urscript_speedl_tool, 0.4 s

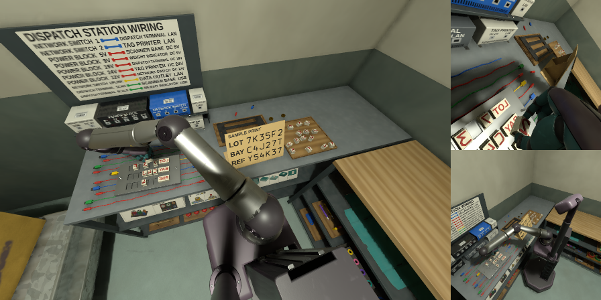R -381 634 383, 7 99 -12, 86 0 52, 12, tips 15 29 124, 15 66 125, 7 45 63, -10 42 56, -22 41 51. Base. Camera 772, 0 82 57, 100 0 0

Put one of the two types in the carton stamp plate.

speedl(in_tool([0.121, -0.109, 0.030, -0.10, -0.01, -0.83]), a=5)
rq_move(255)
set_thumb([0.000, 0.000, 0.000])
set_index([0.000, 0.000, 0.000])
set_middle([0.000, 0.000, 0.000])
set_ring([0.000, 0.000, 0.000])
set_little([0.000, 0.000, 0.000])
set_base([0.000, 0.000, 0.000])
